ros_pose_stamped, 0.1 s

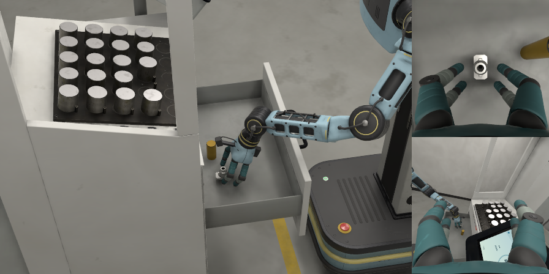R 518 -314 616, 24 97 -7, 92 -21 33, 112, tips 19 -66 131, 19 66 131, -19 66 131, -19 -66 131. L 562 179 29, 38 -3 -93, -11 -99 -1, 56, tips 18 36 131, 19 -36 131, -19 -35 131, -19 35 131. Camera 791 1506 1484, -9 -71 -70, -99 15 -3
right_pose: {position: {x: 0.5177, y: -0.3142, z: 0.6162}, orientation: {x: -0.493, y: -0.540, z: -0.601, w: 0.323}}
right_gripper: {position: 0.1117}
right_thumb: {thumb_x: 0.0186, thumb_y: -0.0658, thumb_z: 0.1312}
right_index: {index_x: 0.0186, index_y: 0.0657, index_z: 0.1312}
right_middle: {middle_x: -0.0186, middle_y: 0.0657, middle_z: 0.1312}
right_ring: {ring_x: -0.0186, ring_y: -0.0657, ring_z: 0.1312}
left_pose: {position: {x: 0.5625, y: 0.1793, z: 0.0291}, orientation: {x: 0.980, y: -0.053, z: 0.192, w: 0.007}}
left_gripper: {position: 0.0555}
left_thumb: {thumb_x: 0.0183, thumb_y: 0.0359, thumb_z: 0.1314}
left_index: {index_x: 0.0186, index_y: -0.0359, index_z: 0.1310}
left_middle: {middle_x: -0.0186, middle_y: -0.0350, middle_z: 0.1311}
left_ring: {ring_x: -0.0186, ring_y: 0.0355, ring_z: 0.1313}

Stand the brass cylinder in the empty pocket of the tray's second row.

right_pose: {position: {x: 0.5176, y: -0.3143, z: 0.6163}, orientation: {x: -0.493, y: -0.540, z: -0.601, w: 0.322}}
left_pose: {position: {x: 0.5621, y: 0.1793, z: 0.0309}, orientation: {x: 0.980, y: -0.053, z: 0.192, w: 0.007}}
left_gripper: {position: 0.0563}
left_thumb: {thumb_x: 0.0183, thumb_y: 0.0358, thumb_z: 0.1314}
left_index: {index_x: 0.0186, index_y: -0.0364, index_z: 0.1309}
left_middle: {middle_x: -0.0186, middle_y: -0.0356, middle_z: 0.1311}
left_ring: {ring_x: -0.0186, ring_y: 0.0355, ring_z: 0.1311}
